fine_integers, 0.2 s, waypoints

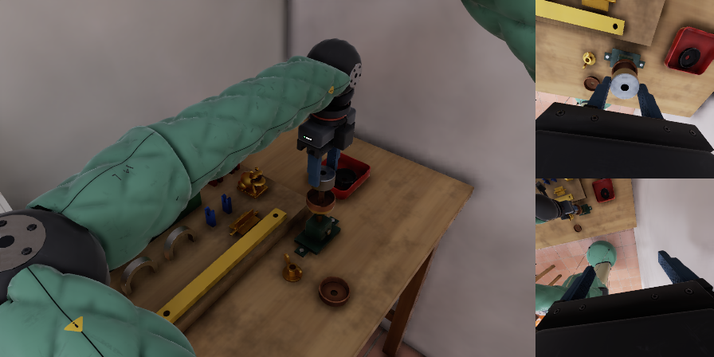R 504 -542 680, 0 0 -100, 0 -100 0, 110. L 660 -257 180, 0 0 -100, -2 -100 0, 48. Camera 352 269 668, 50 -59 -64, -77 -64 -2
50353,-54161,68034,-31403,-2,31,11000,65981,-25724,17959,31392,-379,36,4766

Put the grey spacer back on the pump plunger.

50343,-54170,68030,-31391,-17,28,11000,66007,-25790,17876,31390,-380,38,3775
